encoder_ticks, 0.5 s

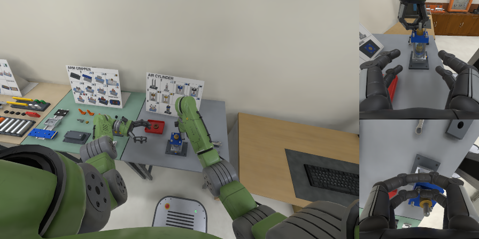R joints -30 4 51 54 127 138 -44, 488 41 152, 0 0 -100, -93 -36 0, 0, tips 18 -4 128, 18 2 128, -18 8 130, -18 -9 129. L joints 39 16 45 8 135 -165 42, 461 259 160, 0 -97 -26, -100 0 0, 72, tips 18 44 147, 18 -44 147, -18 -43 147, -18 44 146. Torso joints 811. Base. Camera 105 13 828, 58 8 -81, 14 -99 0
1704,2089,2628,2661,3496,3623,1553,0,18,-4,128,18,2,128,-18,8,130,-18,-9,129,2487,2233,2560,2143,3579,169,2521,72,18,44,147,18,-44,147,-18,-43,147,-18,44,146,811,0,0,2048

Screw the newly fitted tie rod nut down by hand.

1702,2091,2618,2669,3485,3631,1615,0,18,0,124,18,-7,120,-18,-5,119,-18,5,120,2486,2233,2558,2145,3578,170,2521,72,18,44,147,18,-44,147,-18,-44,147,-18,44,147,811,0,0,2048
